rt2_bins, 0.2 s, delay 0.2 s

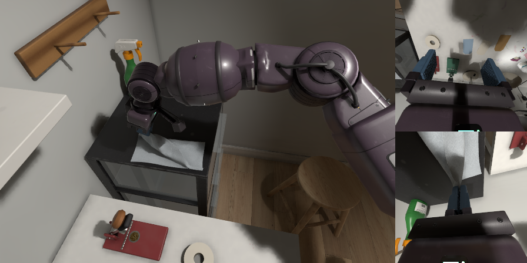R 842 -479 976, 25 -2 -97, 9 100 0, 3. L 522 -85 1041, 0 0 -100, 0 100 0, 94. Camera 597 -104 1438, 15 -64 -75, -98 -20 -3

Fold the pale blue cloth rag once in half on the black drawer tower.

0 129 130 127 128 128 132 238 128 128 128 128 128 128 0
